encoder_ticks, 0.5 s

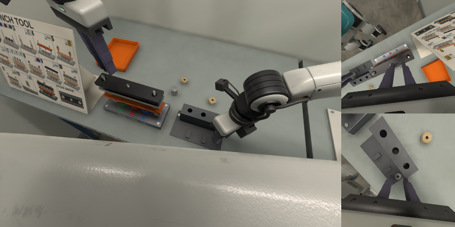R joints 101 40 -120 132 -100 68 62, 305 -155 41, 0 0 -100, 50 -87 0, 37. L joints 121 47 -109 110 -69 87 25, 419 210 224, 0 -1 -100, 55 84 0, 27. Torso joints 409. Base. Head 5 62. Camera 134 5 508, 47 4 -88, 9 -100 0
3194,2508,677,3555,911,2816,2751,37,3419,2588,806,3298,1258,3037,2334,27,409,0,0,2048,2105,2754

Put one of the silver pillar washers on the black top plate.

3188,2508,674,3554,901,2813,2752,37,3410,2642,798,3254,1231,3066,2244,17,409,0,0,2048,2105,2754
